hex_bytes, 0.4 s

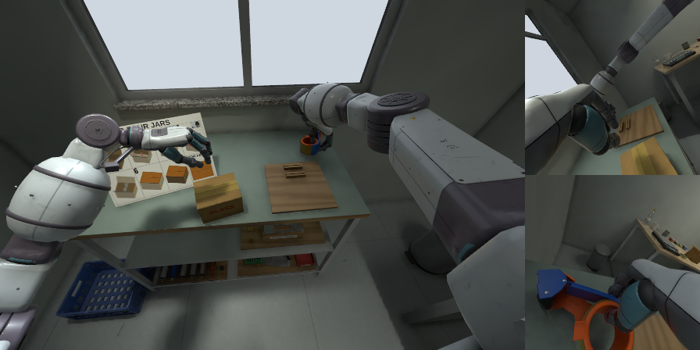R 281 587 771, -1 100 0, 93 1 -36, 12, tips 21 40 153, 33 73 153, 10 72 152. L -192 401 451, 47 86 17, -81 50 -29, 10, tips 21 -43 153, 30 -73 155, 6 -73 154. Base. Head -14 46. Camera 1498, 0 72 70, 100 0 0

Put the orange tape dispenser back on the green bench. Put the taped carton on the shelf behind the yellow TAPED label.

7EE812855868854801FFF800800800800800800800800800800800800800800800EBB800800800800800800800800800800800800800800
